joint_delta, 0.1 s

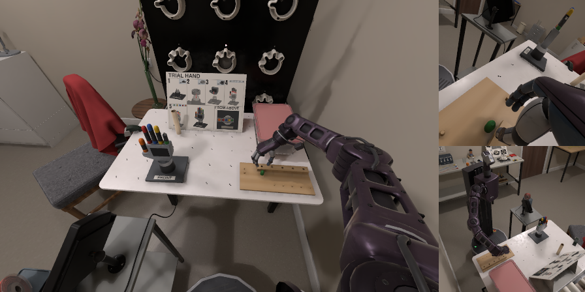R joints 67 50 -82 51 124 -77 -83, 500 -298 67, -19 5 -98, 22 98 1, 34, tips 13 16 105, 20 62 105, 5 63 105, -8 34 55, -18 33 50. Torso joints 671. Base. Head -14 46. Camera 130 -22 613, 68 -16 -72, -24 -97 0

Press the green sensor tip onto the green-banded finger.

R487497501492495503484499t500500500m500500500r500500500l500500500 B500500500
